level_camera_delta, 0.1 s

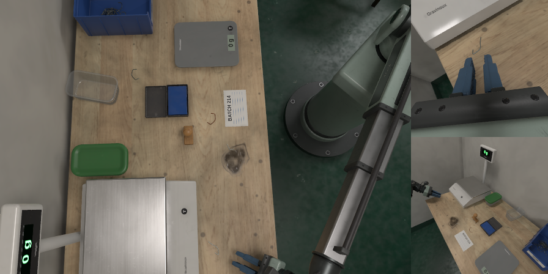R 108 986 -151, -76 56 33, 39 0 92, 18. Camera 1035, 1 98 21, 100 -1 0

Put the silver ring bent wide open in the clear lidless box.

R491502504
